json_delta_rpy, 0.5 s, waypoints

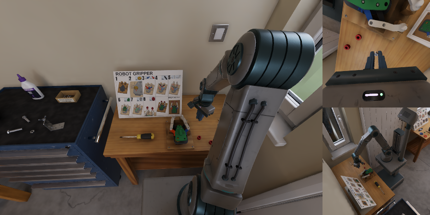R 457 -95 102, 0 -1 -100, 88 47 -1, 10. Base. Camera 3 146 683, 68 -3 -73, -5 -100 0

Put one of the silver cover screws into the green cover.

{"arm": {"position": {"x": -25.1, "y": 111.3, "z": -4.8}, "rotation": {"roll": 0.5, "pitch": -0.1, "yaw": 47.3}, "grip": 0.00}, "base": {"forward": 0.0, "left": 0.1, "turn_left": 0.0}}
